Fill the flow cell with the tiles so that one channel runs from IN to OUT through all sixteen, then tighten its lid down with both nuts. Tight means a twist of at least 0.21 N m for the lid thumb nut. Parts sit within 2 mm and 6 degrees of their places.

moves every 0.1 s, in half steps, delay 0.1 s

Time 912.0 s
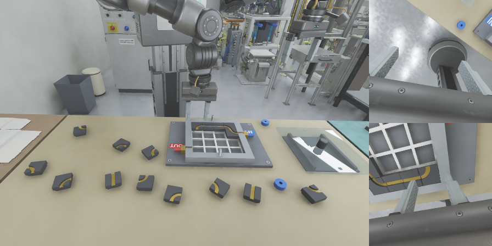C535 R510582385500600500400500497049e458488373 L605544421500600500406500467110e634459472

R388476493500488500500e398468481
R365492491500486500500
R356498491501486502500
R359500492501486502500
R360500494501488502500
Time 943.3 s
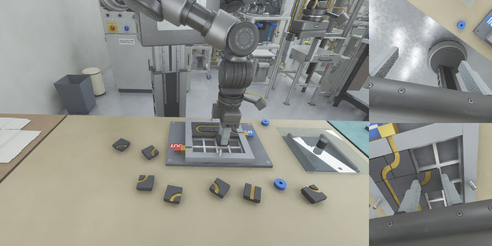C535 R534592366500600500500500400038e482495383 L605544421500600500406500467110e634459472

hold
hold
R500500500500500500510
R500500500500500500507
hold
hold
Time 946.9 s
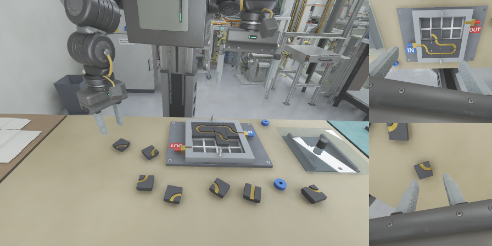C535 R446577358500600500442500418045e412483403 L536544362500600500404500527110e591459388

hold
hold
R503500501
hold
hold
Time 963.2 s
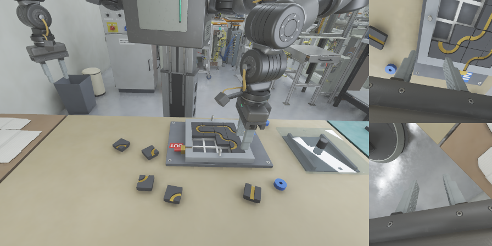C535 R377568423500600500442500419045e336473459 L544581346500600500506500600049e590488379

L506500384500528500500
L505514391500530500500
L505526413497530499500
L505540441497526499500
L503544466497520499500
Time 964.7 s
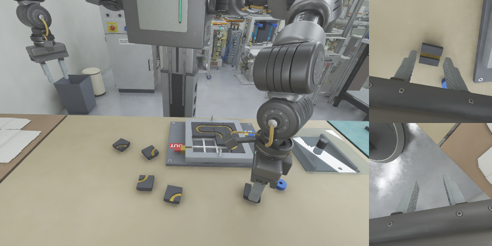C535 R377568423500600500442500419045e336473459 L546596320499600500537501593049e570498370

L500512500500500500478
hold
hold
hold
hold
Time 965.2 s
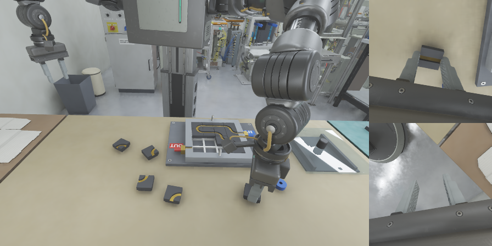C535 R377568423500600500442500419045e336473459 L546597320499600500537501593038e570499370

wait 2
L500492500
L501480502500502500500
L501460502500512500500
L498444505500526500500e506452504
L490430522500548500500
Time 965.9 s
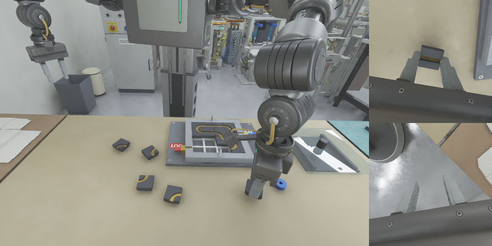C535 R377568422500600500442500419045e336473459 L546588321499600500549501587038e571493370

L483428547500566500500e535442515
L474446581502576499500e551462521
L466472607502576499500e549474522
L465492614500578500500e539478520
L465500605500576500500
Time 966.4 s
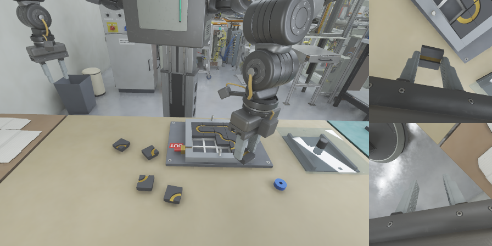C535 R378568423500600500442500419045e336473459 L539578341500600499590500544038e582482375

L471510587503568501500
L477520567503556501500
L487524541502538499500
L493522518500524500500
L496512506
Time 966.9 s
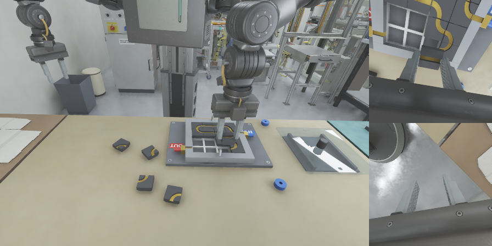C535 R377568423500600500442500419045e336473459 L534583356500600500600500501038e583483376

hold
L501500502
hold
L500502500
L500514500
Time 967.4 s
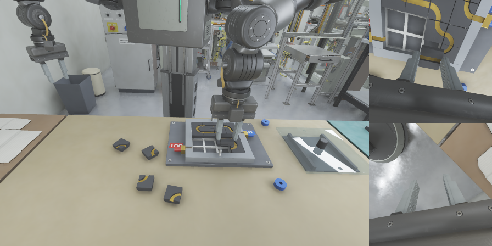C535 R377568423500600500442500419045e336473459 L534584356500600500600500500038e583484376

L500526500
L502532499
L501532497500500500500
L500528500
L501520502
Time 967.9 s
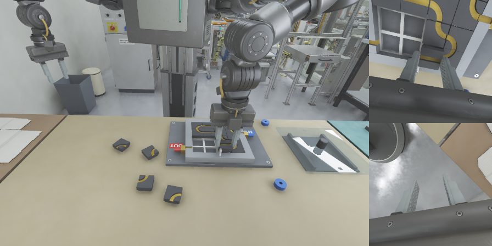C535 R377568423500600500442500419045e336473459 L534591356500600500600500500038e582489375

L501512502
L500506500
hold
hold
L500500500500500500510
L500500500500500500507
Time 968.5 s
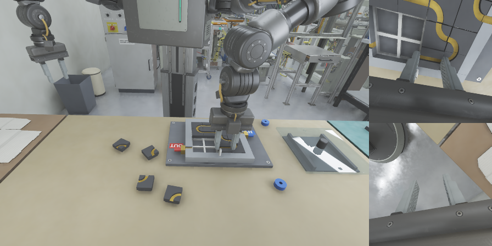C535 R377568423500600500442500419045e336473459 L534593356500600500600500500039e582490374

hold
hold
hold
L500490500
L498478501500502500504
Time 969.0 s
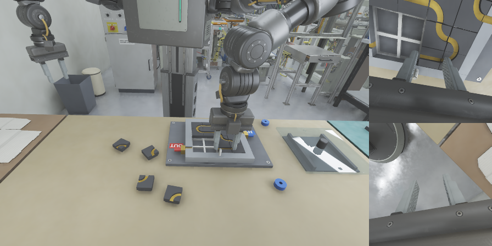C535 R377568423500600500442500419045e336473459 L534593356500600500600500500045e582490375

L496458502500508500500e502466504
L487444501500516500500
L454450499500530500500
L413464497500540500500
L380482496501546497500
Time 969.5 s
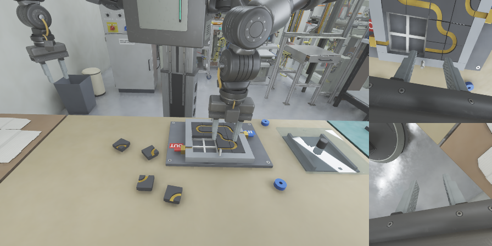C535 R378568423500600500442500419045e336473459 L528582356499600500599501484049e575482373

L365494496501546497500
L361500497500546500500e366494478
L364500499501546502500
L370504498498548501500
L381514498498546501500
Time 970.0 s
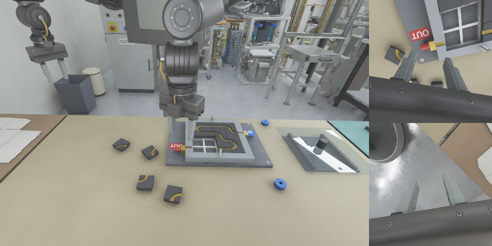C535 R377568423500600500442500419045e336473459 L493581355500600501584500446049e542481368

L411532496500540500500
L442544497500532500500
L473542499499522503500
L491532500499514503500
L500516500
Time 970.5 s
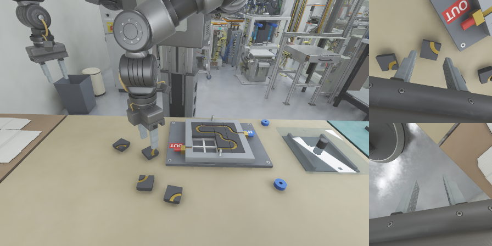C535 R377568422500600500442500419045e336473459 L476589354500600500564500423049e526488369

L500504500500502500500
L500500500
hold
L501502502
L501510502500498500500
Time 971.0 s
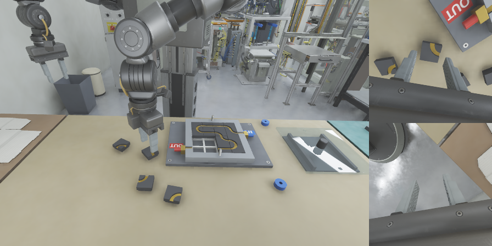C535 R377568423500600500442500419045e336473459 L476591354501600500563500422049e526488369

L500520500498496501500
L500526500498496501500
L500524500
L500518500
L500512500500500500478
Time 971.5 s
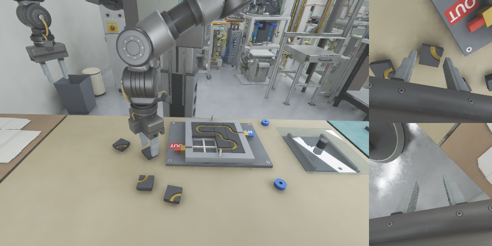C535 R377568423500600500442500419045e336473459 L476596354500600500565500424049e525492369

L502506499
hold
hold
L500498500
L500490500
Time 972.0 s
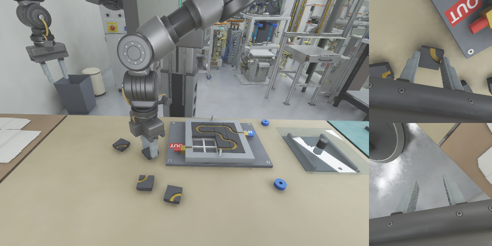C535 R377568423500600500442500419045e336473459 L476597354500600500565500424038e525493369

L500480500500498500500
L500464500500492500500
L504448500500484500500
L521434502500472500500e532452499
L542428501500462500500e554446498
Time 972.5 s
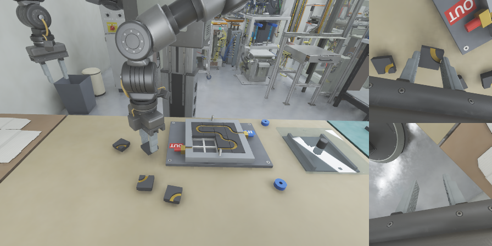C535 R377568423500600500442500419045e336473459 L477588354500600499571500429038e529486369

L576444504503456501500
L606468504502454499500
L624490504502454499500
L628496503500454500500
L617502503500456500500
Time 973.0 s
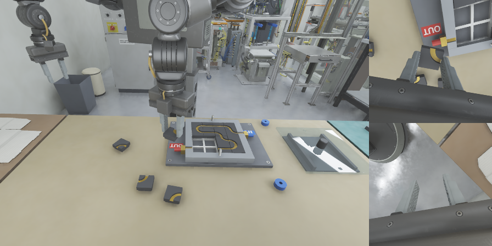C535 R377568422500600500442500419045e336473459 L504578355500600500594500466038e556481369

L603504505500456500500e593504518
L583512505502460499500e571504517
L563518503502468499500
L538522501500478500500
L518520501500488500500
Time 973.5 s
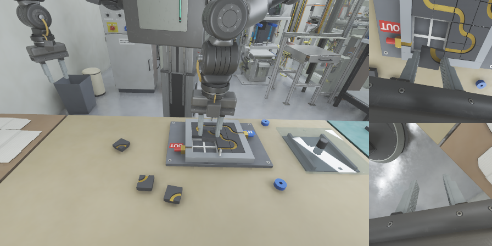C535 R377568423500600500442500419045e336473459 L523582356500600500600500497038e574483372

L504512500499494498500
hold
hold
hold
L500512500
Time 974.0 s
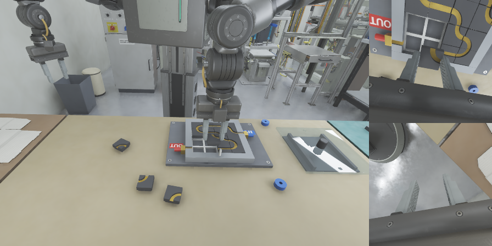C535 R377568423500600500442500419045e336473459 L524583356500600500600500500038e574484372

L500526500501500502500
L500534500
L502532499
L500526500
L501520502
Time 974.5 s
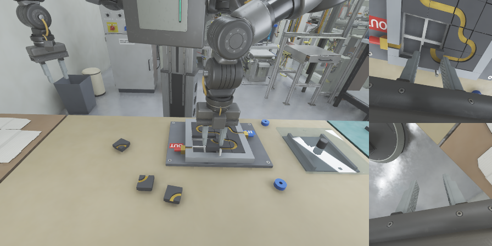C535 R377568422500600500442500419045e336473459 L524590356500600500600500500038e574489371

L500514500
L500508500
hold
hold
L501500502500500500510
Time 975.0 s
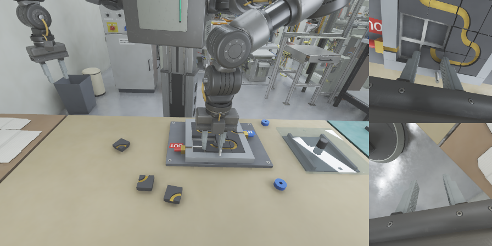C535 R377568423500600500442500419045e336473459 L524593356500600500600500500038e573491371

L501500502500500500507
hold
hold
L500498500
L500488500
L500476500500502500504
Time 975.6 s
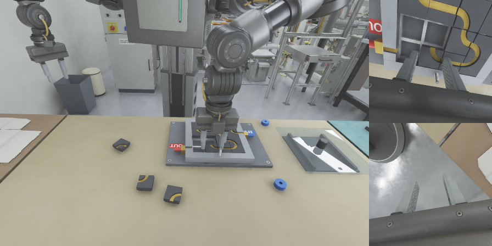C535 R377568423500600500442500419045e336473459 L524592356500600500600500500045e574490371

L496458500500504500500
L486444502500508500500
L451450504500514500500
L414466507500520500500e423470484
L380484511500524500500
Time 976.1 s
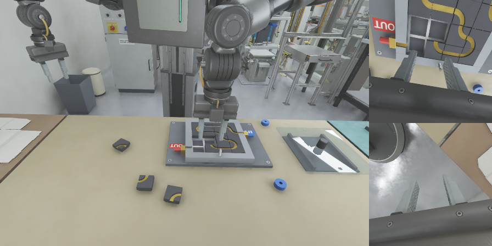C535 R378568423500600500442500419045e336473459 L515581357499600500600501490049e567483370

L363492512500524500500
L360500515502522499500
L362500515500522500500
L360500514500524500500
L364500514500524500500
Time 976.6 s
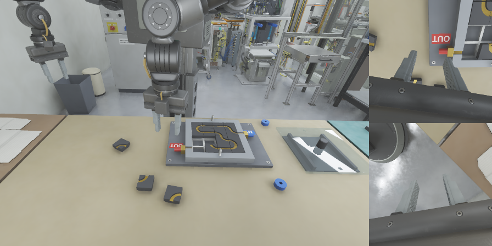C535 R377568423500600500442500419045e336473459 L479580360500600501595500470049e533484368

L369506514498524501500e372508526
L379514512498524501500e383510532
L409530507498520501500
L443542505501516502500
L472542501501512502500
